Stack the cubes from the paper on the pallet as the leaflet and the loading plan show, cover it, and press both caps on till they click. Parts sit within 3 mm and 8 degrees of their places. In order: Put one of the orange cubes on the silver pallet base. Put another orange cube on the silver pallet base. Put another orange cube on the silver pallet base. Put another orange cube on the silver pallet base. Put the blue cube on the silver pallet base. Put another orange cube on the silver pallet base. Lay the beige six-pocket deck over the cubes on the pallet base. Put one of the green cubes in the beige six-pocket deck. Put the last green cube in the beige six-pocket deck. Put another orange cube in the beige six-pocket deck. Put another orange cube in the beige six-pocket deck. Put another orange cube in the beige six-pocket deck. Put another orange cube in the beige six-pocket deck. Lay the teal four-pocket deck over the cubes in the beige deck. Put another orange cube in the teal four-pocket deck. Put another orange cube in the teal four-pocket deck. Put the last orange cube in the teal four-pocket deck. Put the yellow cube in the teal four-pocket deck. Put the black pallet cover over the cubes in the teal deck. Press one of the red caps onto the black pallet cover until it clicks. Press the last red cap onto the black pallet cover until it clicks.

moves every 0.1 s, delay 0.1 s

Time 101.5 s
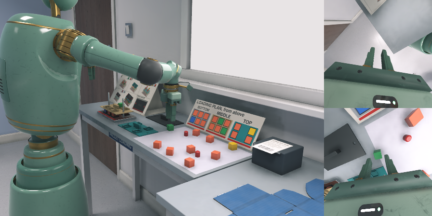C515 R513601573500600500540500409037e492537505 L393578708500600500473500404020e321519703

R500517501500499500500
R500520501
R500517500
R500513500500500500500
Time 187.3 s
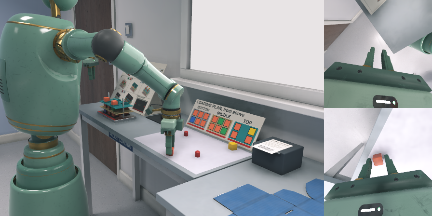C515 R511610504500600500522500597032e464514467 L393578708500600500473500404020e321519703

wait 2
R500499499500500500492
hold
R500500500
hold
R500493500
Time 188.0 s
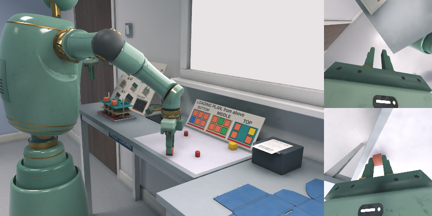C515 R511610503500600500522500597024e464514467 L393578708500600500473500404020e321519703

R500482500
R499469501
R497460504500499500500e485488492
R495456509500498500500e486489493
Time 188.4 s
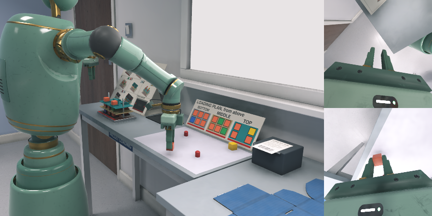C515 R511604504500600500522500597024e462511466 L393578708500600500473500404020e321519703

R493457514500497501500
R489463520500496501500
R486470527500494501500
R483477535500493501500
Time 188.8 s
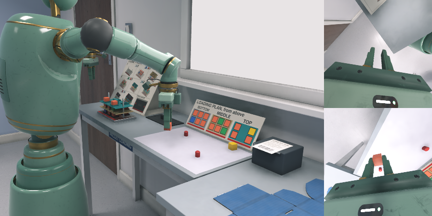C515 R507585511501600500518500598024e458506464 L393578708500600500473500404020e321519703

R479483542500492501500
R477490546500491500500
R476496548500491500500
R475499549501491500500
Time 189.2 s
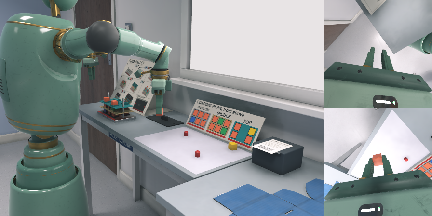C515 R499578529501600499506501600024e465512468 L393578708500600500473500404020e321519703

R475499549501491501500
R475499550500490501500
R476500550500490500500
R475500550500490500500
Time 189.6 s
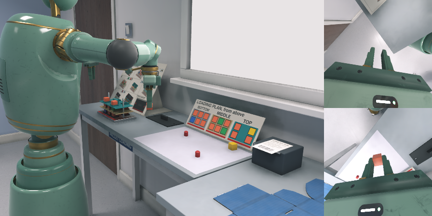C515 R488578550500600500492500600024e479527481 L393578708500600500473500404020e321519703

R475499549500491500500e533525551
R475499550500491500500e530521557
R476499550500491500500e526516560
R475500549501491500500
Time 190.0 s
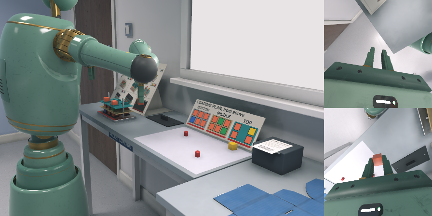C515 R478578571500600499479501598024e492537505 L393578708500600500473500404020e321519703

R475500549501491500500
R475499549501491500500
R475499550501491500500
R475499550501491500500e499505562
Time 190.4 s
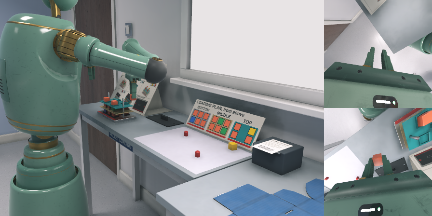C515 R467578592500600500466501594024e496539531 L393578708500600500473500404020e321519704

R476499550501490500500e493506560
R475500550501490501500e489505557
R475500550501491500500e485504555
R475500550501492500500e481504552
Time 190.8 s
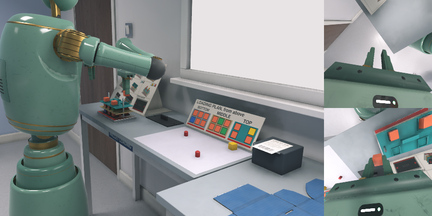C515 R458578610500600499455501589024e494540551 L393578708500600500473500404020e321519704

R475500550501492500500e477505550
R476502549501493501500e474506545
R477505547501495501500e471508540
R481509539e472511532
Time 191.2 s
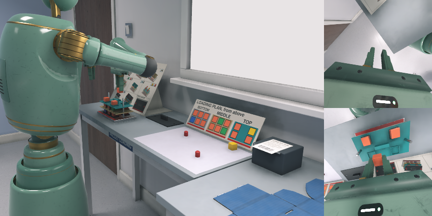C515 R446579634500600499444501583024e481541577 L393578708500600500473500404020e321519703

R486513527502499500500
R493512516
R498506507
hold
